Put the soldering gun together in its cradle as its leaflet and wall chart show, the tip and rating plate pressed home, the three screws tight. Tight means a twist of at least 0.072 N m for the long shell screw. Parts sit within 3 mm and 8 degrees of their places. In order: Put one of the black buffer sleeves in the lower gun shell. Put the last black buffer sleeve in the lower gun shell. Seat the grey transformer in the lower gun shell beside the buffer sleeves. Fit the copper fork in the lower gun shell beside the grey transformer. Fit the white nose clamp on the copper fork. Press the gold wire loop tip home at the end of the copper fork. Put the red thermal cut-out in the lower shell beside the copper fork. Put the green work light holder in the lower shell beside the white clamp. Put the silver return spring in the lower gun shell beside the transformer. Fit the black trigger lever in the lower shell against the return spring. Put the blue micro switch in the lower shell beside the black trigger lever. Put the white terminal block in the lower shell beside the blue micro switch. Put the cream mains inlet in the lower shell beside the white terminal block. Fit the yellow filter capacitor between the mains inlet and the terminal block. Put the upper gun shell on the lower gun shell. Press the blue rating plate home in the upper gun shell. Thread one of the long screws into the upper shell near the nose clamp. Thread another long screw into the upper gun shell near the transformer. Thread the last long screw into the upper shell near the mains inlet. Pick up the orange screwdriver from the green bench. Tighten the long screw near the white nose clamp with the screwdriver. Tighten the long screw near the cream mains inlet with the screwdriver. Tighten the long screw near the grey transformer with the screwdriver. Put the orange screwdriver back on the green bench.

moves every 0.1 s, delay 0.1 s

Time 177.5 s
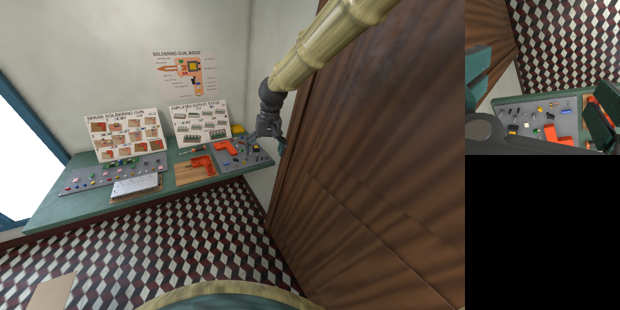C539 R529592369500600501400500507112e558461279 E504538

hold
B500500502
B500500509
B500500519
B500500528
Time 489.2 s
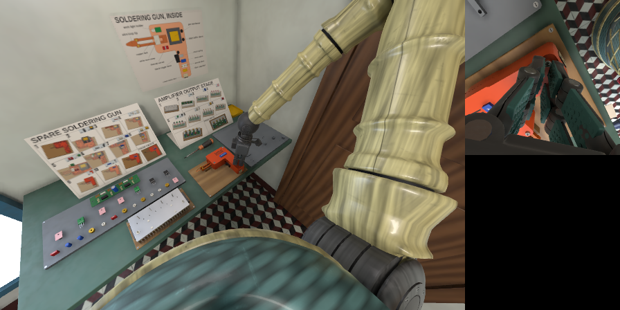C548 R505646374487599504471500404008e572487348 E473547

R502501501500544500500
R502501500499539499500
R502501499499527499500e461490491
hold
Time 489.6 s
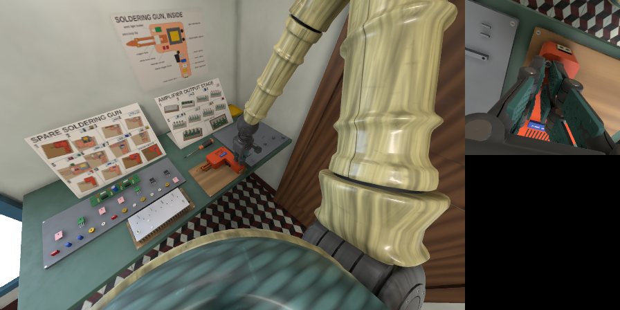C548 R507646376492599511422500437008e547478341 E473547

hold
R499501496499502501514
R499501496499502501508
R499501497
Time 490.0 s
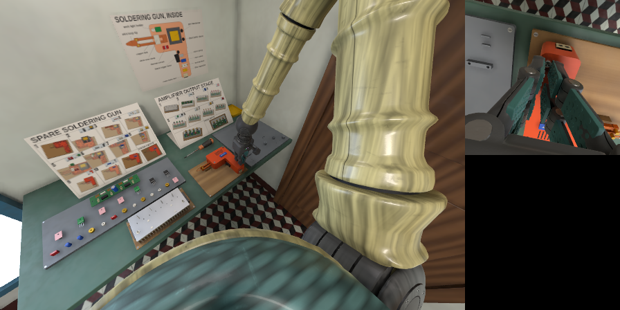C548 R507646376492599511419500441017e546477341 E473547

R500501499500501500500
hold
R498501498500490500500
R497501497500475500500
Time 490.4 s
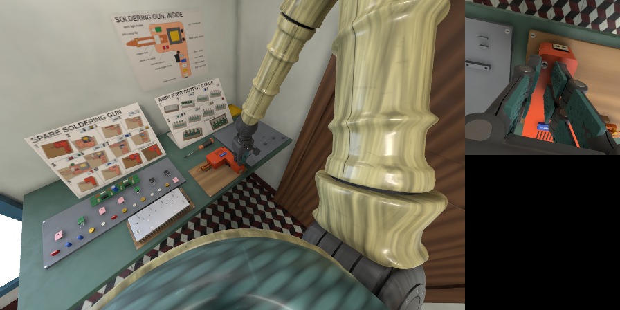C548 R507646375492599511420500440016e548478342 E473547

R497501496499465501500
R497501495499460501500
R497500494500457501500e572536516
R497500493500455501500e566540514
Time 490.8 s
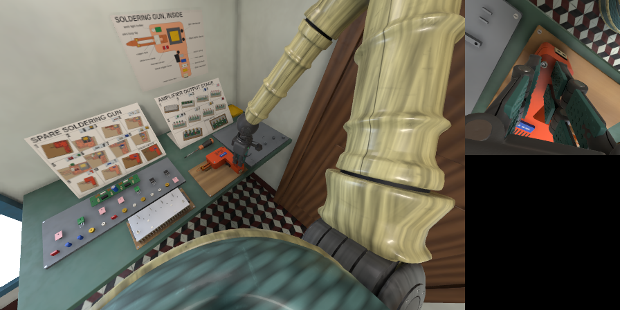C548 R505646373488599505463500407016e575489348 E473547

R498500493499454501500
R500500494499456501500
R501500495499461501484
R500500496500475501500e520520505
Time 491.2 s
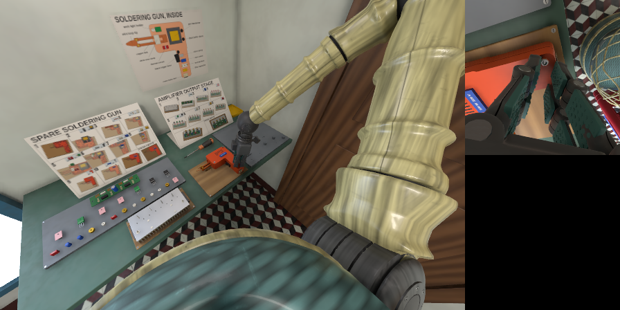C548 R505646371487599495529499404016e595503352 E473547

R500500498500490500500
R500500497
hold
hold
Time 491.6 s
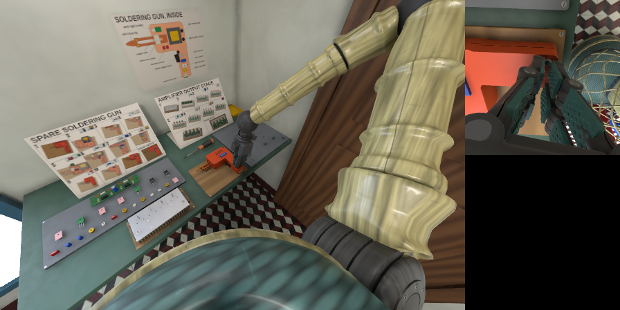C548 R506646370488599494545500410008e597506353 E473547

R500500500499516500500
R499501502499532500500
R500501504500541500500e470473493
R500501504500545499500e458467491
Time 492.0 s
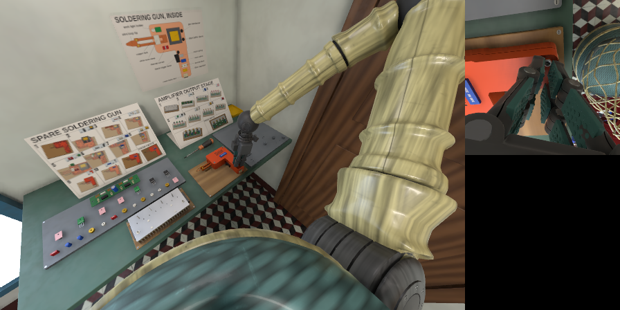C548 R505646372485599497516500401008e590499351 E473547

R502501504499547499500
R503501503499547499500
R503501503499546499500
R504501501499542499500
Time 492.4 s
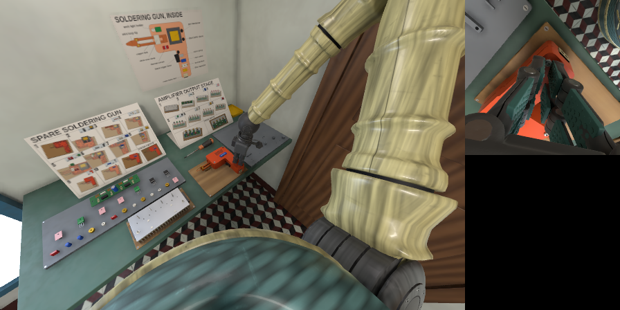C548 R506646375486599507450499413008e565484346 E473547

R504501500500535499500e438479486
R502501498500521499500e462489492
R501501497
hold
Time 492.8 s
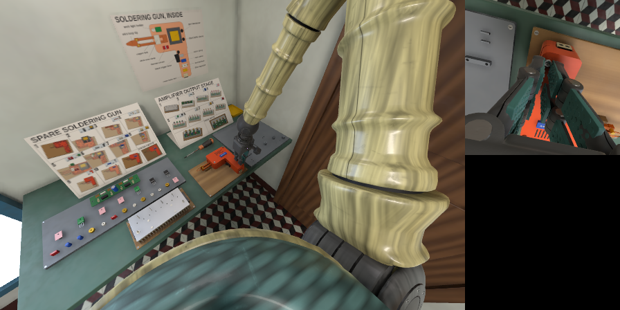C548 R507646376491599512420500439008e549478342 E473547

hold
R500501496499501500514
R500501496499501500506
hold
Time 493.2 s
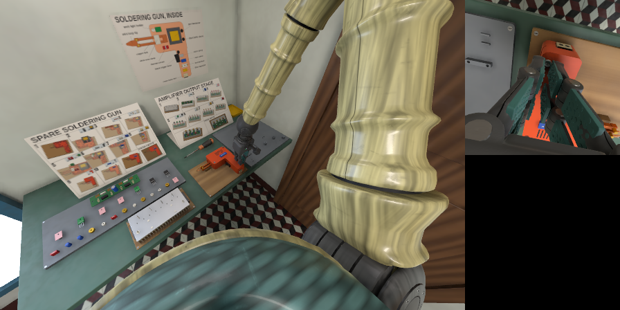C548 R507646376491599511420500440013e550478342 E473547

hold
R499501500500501500497
hold
hold
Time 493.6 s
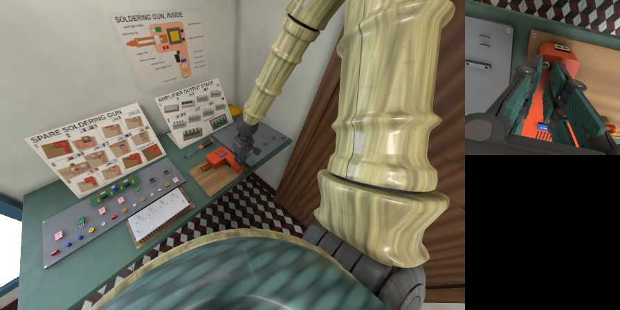C548 R507646376492599511420500440013e549478342 E473547

hold
R499493499
R498484501500500501538
R493477507502493502500
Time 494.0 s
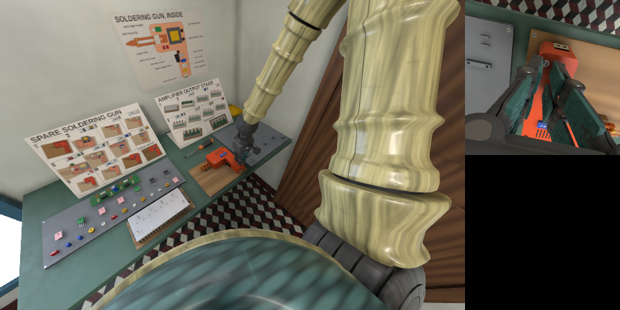C548 R507643376491599511420499440012e555477340 E473547

R486478516505484504500
R477487525506476507500
R472497530507470509500
R473501532506469511500e556545527
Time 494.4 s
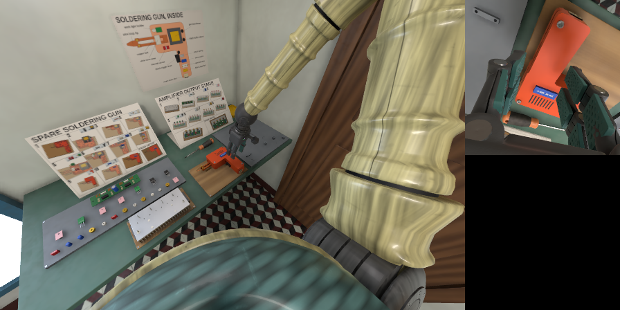C548 R498637385478597514445500416050e574485345 E473547

R475501530505471511500e555551526
R476500528504472511500e552557525
R476499528503472511500e547562525
R477499528502473511500e538564524
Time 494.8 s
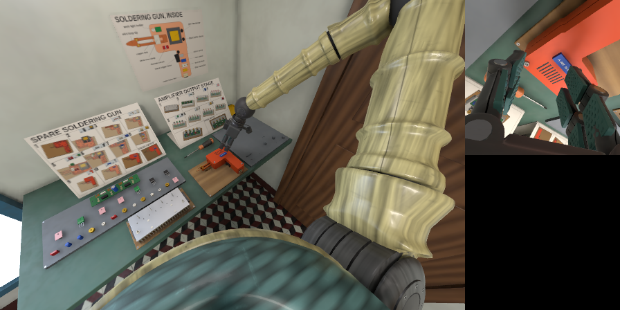C548 R487637398459591505486499401050e595509356 E473547

R479500529500474512500e525562523
R479501528499474511500e511555522
R478503528498474511500e495547524
R477507529497473511500e480541526
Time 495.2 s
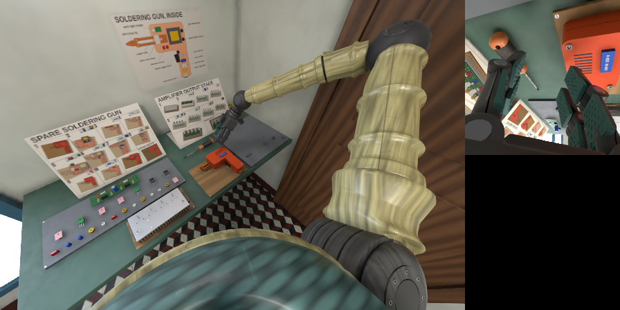C548 R478637411447584485526499404050e599532366 E473547

R477510530496473511500e467536527
R478512528496475510500e463537526
R480512524496479509500e463536523
R486510517496485506500e469528517
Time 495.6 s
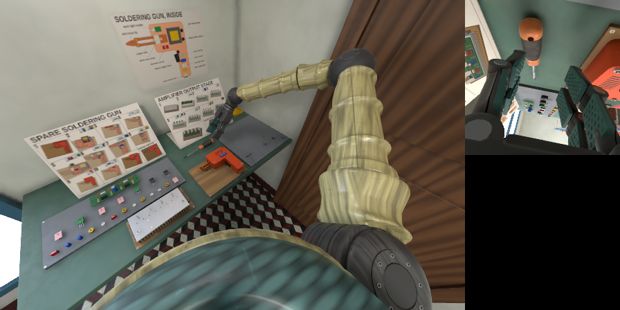C548 R469642423446574459560500420050e584547377 E473547

R490507510497490503500
R495503504499495502500
R498501500
hold
